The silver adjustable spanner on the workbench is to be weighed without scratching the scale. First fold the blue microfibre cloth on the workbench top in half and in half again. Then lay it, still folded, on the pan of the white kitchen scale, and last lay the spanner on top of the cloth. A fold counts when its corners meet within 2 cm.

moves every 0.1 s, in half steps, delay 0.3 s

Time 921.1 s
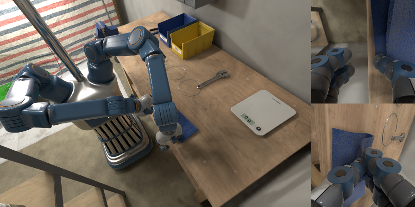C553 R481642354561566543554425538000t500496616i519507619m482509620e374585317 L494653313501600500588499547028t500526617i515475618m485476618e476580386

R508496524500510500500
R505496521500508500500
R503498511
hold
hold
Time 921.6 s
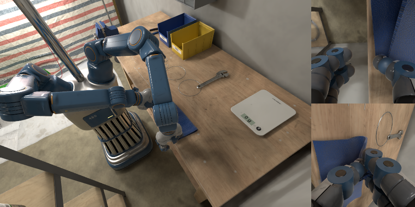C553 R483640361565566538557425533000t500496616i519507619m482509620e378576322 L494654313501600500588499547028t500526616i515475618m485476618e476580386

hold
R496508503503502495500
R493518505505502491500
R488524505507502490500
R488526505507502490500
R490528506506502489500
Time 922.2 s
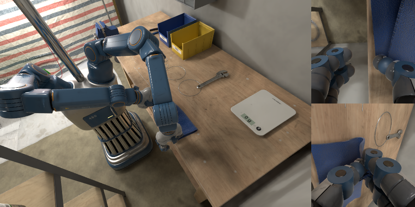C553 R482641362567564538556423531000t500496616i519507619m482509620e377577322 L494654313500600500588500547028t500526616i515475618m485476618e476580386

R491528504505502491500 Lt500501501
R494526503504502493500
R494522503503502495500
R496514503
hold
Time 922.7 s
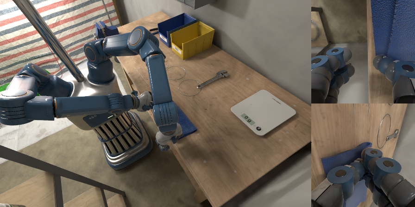C553 R480648363573556540549417526000t500496616i519507619m482509620e376582319 L494654313500600500588499547028t500526616i515475618m485476618e476580386

R500500500
hold
L499506502
L499492502
L501478503499502502500
L509472509t500501500
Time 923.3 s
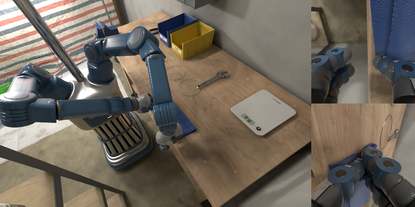C553 R479651363574554540548416525000t500496616i519507619m482509620e376582319 L494653313501600500588499547028t500526616i515475618m485476618e476580386

L518476518t500500499
L525488525t500499499
R500500500 L527502526
L518514518
L505520507
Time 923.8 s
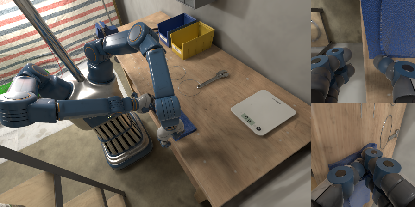C553 R479650363574554540548416525000t500496616i519507619m482509620e376582319 L497649316500600500589500546029t500527616i515475618m485476618e477577389

L499514502
L500506500
hold
hold
L494488499
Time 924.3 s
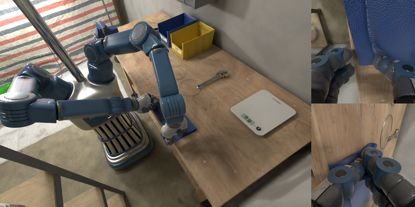C553 R479651363574554540548416525000t500496616i519507619m482509620e376582319 L500652319500600500589500547028t500526616i515475618m485476618e478578391

L487478495500498500500
L481474492
L481474492
L483476493
L485480494
L490488497
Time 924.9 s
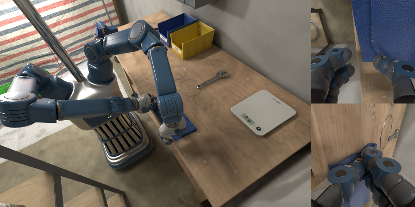C553 R479651363574554540548416525000t500496616i519507619m482509620e376582319 L497648318500600500588500547028t500526616i515475618m485476618e477575390

L496494500
hold
hold
R501488498498498504500
R503478495497498505500
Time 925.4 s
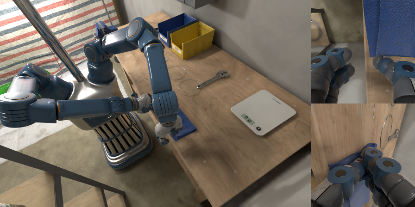C553 R479651363574554540548416525000t500496616i519507619m482509620e376582319 L494644317500600500588500547028t500526616i515475618m485476618e476573390

R504474493496498507500
R504474493494496508500
R506474489495496506500
R505476487497498505500
R503482481498498504500
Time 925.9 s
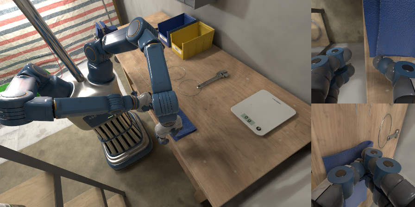C553 R480646362570559539552419529000t500496616i519507619m482509620e375580319 L494644317500600500588500547028t500526616i515475618m485476618e476573390

R504486480498496504500
R504490480
R503492481500498500500
R501496489
hold
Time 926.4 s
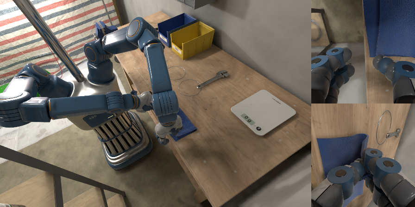C553 R481641357567562540554422532000t500496616i519507619m482509620e374581317 L494644317500600500588500547028t500526616i515475618m485476618e476573390

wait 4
R501498503
hold
hold
hold
R496512507499504502500
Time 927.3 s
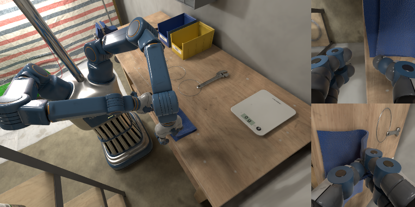C553 R482640355567562540553422532000t500496616i519507619m482509620e373582317 L494644317500600500588500547028t500526616i515475618m485476618e476573390

R493524512497506505500
R493528514496506507500
R492528511496506507500
R493526510496504507500
R493526510495502509500
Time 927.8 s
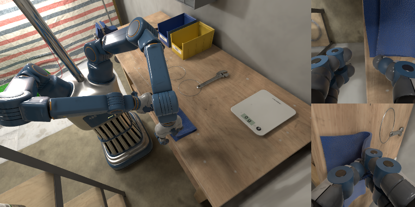C553 R481645358567565537557424531000t500496616i519507619m482509620e376579320 L494644317500600500588500547028t500526616i515475618m485476618e476573390

R494522508495500509500
R493518505496500507500
hold
hold
R500500500
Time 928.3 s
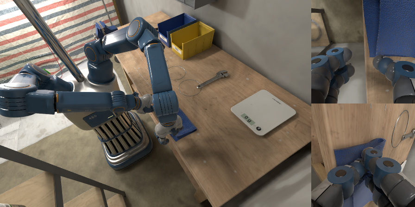C553 R479651360562571533562429533000t500496616i519507619m482509620e379576324 L494644317500600500588500547028t500526616i515475618m485476618e476573390

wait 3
L502506513t500506500i500495500m500494500
L507514526
R499500502497500501500 L509522530i500495500
R499502502 L506524523
R497504501499500502500 L504524514
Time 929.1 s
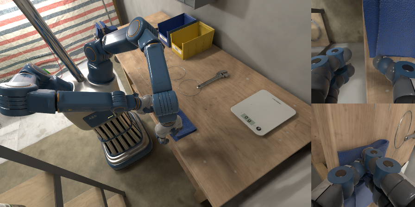C553 R479652359562571533563429533000t500496616i519507619m482509620e379576324 L495645318500600500588500547032t500528616i515474618m485474618e477573392

R496504500498500504500 L502520505
L499512502
hold
L499500502500502500500
hold
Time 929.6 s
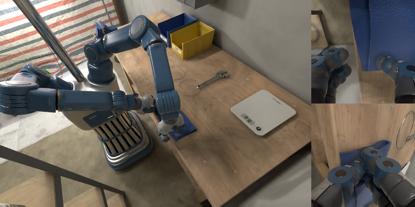C553 R478652360561573532564431534000t500496616i519507619m482509620e380574325 L496651322500600500588500547039t500532616i515470618m485470618e479574395

R500500500
hold
R500504500 L498504499
R500510500 L498508499
R500512500 L500510500
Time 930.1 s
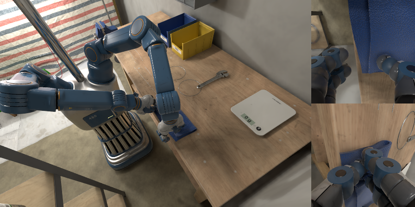C553 R478653359561573532564431534000t500496616i519507619m482509620e380575325 L496651323500600500589500546040t500532616i515470618m485470618e479574395

R499510502 L500510500
R499510502 L500508500
hold
Lt500500501
hold
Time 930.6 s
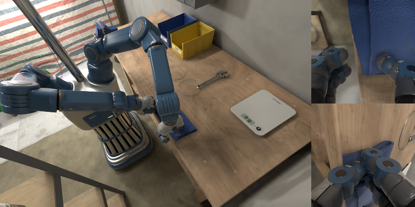C553 R478654359561572532564431534000t500497615i520506619m482509620e381575325 L496653322500600500588500547040t500532615i515470618m485470618e479575394

hold
L501506498
L503506495
L504506493
L505506491
L505506491t500501501
L504506493
L504506493t500502501
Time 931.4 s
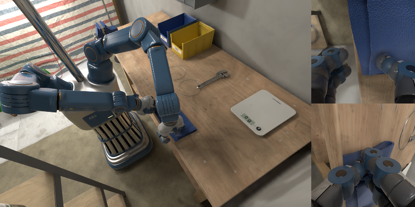C553 R478654359561572532564431535000t500497615i520506619m481509620e381575325 L496653322501600500588499547039t500531616i515470618m485470618e479576393

hold
hold
hold
L503506495
L504506493t500503501
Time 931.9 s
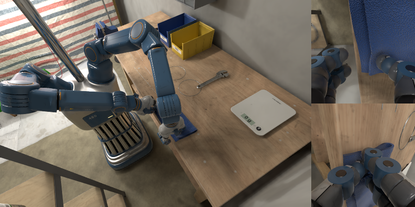C553 R478654359561572532564431534000t500497615i520506619m481509620e381575325 L497653320500600500588499547039t500531616i515470618m485470618e478576392

L505506491t500503500
L505506491
hold
hold
hold
Rt500509494i495504502m503504502
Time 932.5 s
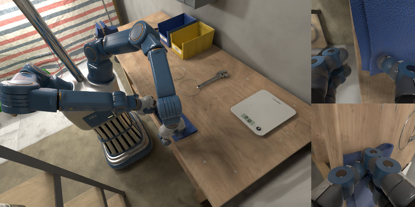C553 R478654359561572532564431534000t500497615i520506619m481509620e381575325 L497653319500600500588500547040t500532616i515470618m485470618e478577391

hold
Ri495504502
Ri495504501m504504501 Lt500501501
Rt500507495i496504502m504504502
Ri496504501m504504501
Ri496505501m504504501
R500500500i496505502m503504501
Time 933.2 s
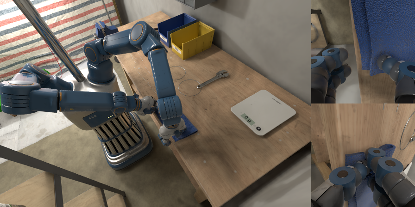C553 R478655359561573532564431534000t500500613i519512621m481515622e381576325 L497653319500600500588500547040t500532616i515470618m485470618e478577391

R500500500m502504501
Ri496505502m502504501
Ri497504501m501504500 Lt500501501
Ri498504501m501504501
Ri499504501m501504500
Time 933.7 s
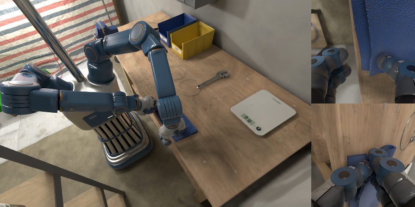C553 R478655359561573532564431534000t500503611i518517623m484521624e381576325 L497653319500600500588500547040t500532616i515470618m485470618e478577391

Ri499504501m501504501
R501500498i500504500m500504500
Ri500504501m500505501
Ri500504501
hold
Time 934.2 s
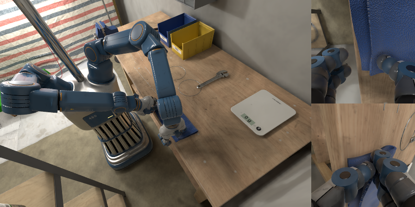C553 R478655359561573532564431534000t500506609i515523624m485526625e381576325 L497653319500600500588499547040t500532616i515470618m485470618e478577391

Ri500504501m500505501
Ri500505501
R501498498t500486506i500485496m500483496
R501494498t500475507i500492494m500488492
R500490500t500470506i500496492m500495492
R500490500t500476503i500506494m500504494
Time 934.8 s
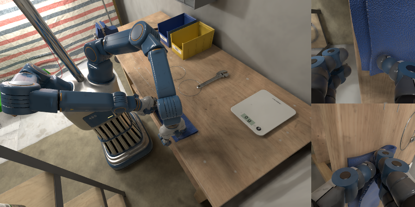C553 R478655359561573532564431534000t500506609i515527625m484531625e381576325 L497653319500600500588499547040t500532616i515470618m485470618e478577391

R498496499t500479501i500510497m500510498
R497498501t500478501m500506499
R497498501t500480502
R497498501t500482502i500502500
R496498503t500485503
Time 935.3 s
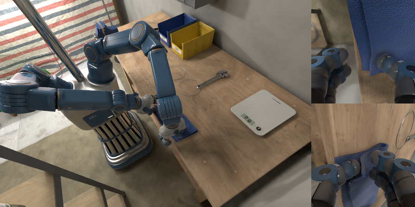C553 R478651359561572532564431534019t500481613i515522617m485523618e380574325 L497653319500600500588500547040t500532616i515470618m485470618e478577391

R495500504
R495500504t500492503
R493498505t500494503
R492498507t500497503
R491498509t500499503
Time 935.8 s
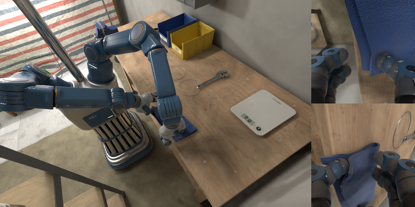C553 R478649360561573532564431535036t500467614i515525617m485525617e379572326 L497653319500600500588499547040t500532616i515470618m485470618e478577391

R487498511t500501502
R482498513t500503501
R478498516t500504500 Lt500502500
R473498517t500505499
R470496518t500506498
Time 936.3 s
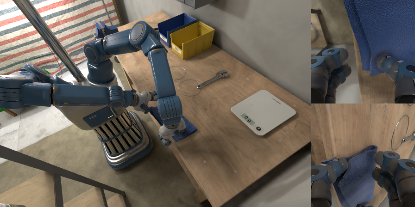C553 R475648362561573532564431535037t500465618i515525617m485525617e378569327 L497653319500600500588499547040t500532616i515470618m485470618e478577391

R467494519 L500506500
R467494515
R472492510
R481492506 Lt500501501
hold
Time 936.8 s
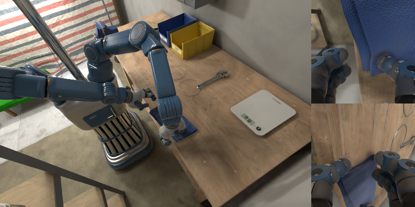C553 R467647367561573532564431535031t500472616i515525617m485525617e375560330 L497653319500600500588500547040t500532616i515470618m485470618e478577391

hold
hold
R486494493 L500488500t500507501i500494500m500494500
R472488485 L500470500t500514500i500489500m500489500
R462482478499500502500 L500458504500510500500t500516500i500489500m500489500
